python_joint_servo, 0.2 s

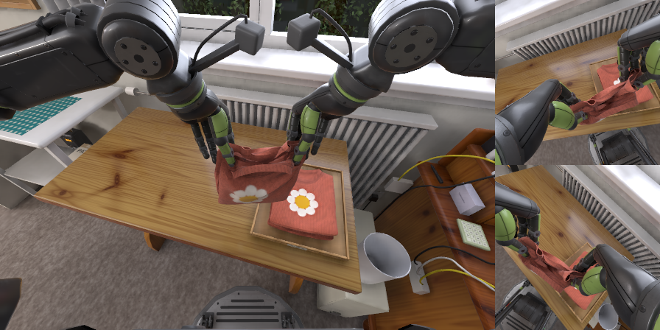R joints 131 46 -105 122 110 -69 73, 358 -89 252, -36 24 -90, 93 14 -33, 3, tips 11 33 124, 22 51 126, 5 52 126, -13 49 122, -28 49 109. L joints 106 35 -76 120 96 -90 93, 354 35 249, -33 -24 -91, -94 3 34, 3, tips 21 -33 125, 22 -54 127, 4 -50 125, -13 -47 122, -28 -49 109. Torso joints 288. Base. Head 0 49. Camera 99 -1 514, 66 0 -75, 0 -100 0
right.servo_j([2.283, 0.808, -1.836, 2.124, 1.926, -1.200, 1.275])
right.gripper.move(0.003)
right.move_thumb(0.011, 0.033, 0.124)
right.move_index(0.022, 0.051, 0.126)
right.move_middle(0.005, 0.052, 0.126)
right.move_ring(-0.013, 0.049, 0.122)
right.move_little(-0.028, 0.049, 0.109)
left.servo_j([1.853, 0.609, -1.325, 2.099, 1.682, -1.564, 1.622])
left.gripper.move(0.003)
left.move_thumb(0.021, -0.033, 0.125)
left.move_index(0.022, -0.054, 0.127)
left.move_middle(0.004, -0.050, 0.125)
left.move_ring(-0.013, -0.047, 0.122)
left.move_little(-0.028, -0.049, 0.109)
torso.move(0.288)
base.move(0.000, 0.000, 0.000)
head.move(-0.002, 0.851)

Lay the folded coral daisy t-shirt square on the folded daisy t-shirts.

right.servo_j([2.283, 0.806, -1.836, 2.122, 1.927, -1.201, 1.276])
right.gripper.move(0.000)
right.move_thumb(0.021, 0.078, 0.100)
right.move_index(0.018, 0.025, 0.112)
right.move_middle(0.005, 0.040, 0.119)
right.move_ring(-0.013, 0.047, 0.122)
right.move_little(-0.027, 0.049, 0.109)
left.servo_j([1.852, 0.611, -1.325, 2.099, 1.681, -1.563, 1.620])
left.gripper.move(0.000)
left.move_thumb(0.021, -0.078, 0.100)
left.move_index(0.018, -0.024, 0.112)
left.move_middle(0.005, -0.038, 0.119)
left.move_ring(-0.013, -0.048, 0.121)
left.move_little(-0.028, -0.050, 0.109)
base.move(-0.010, -0.004, -0.112)
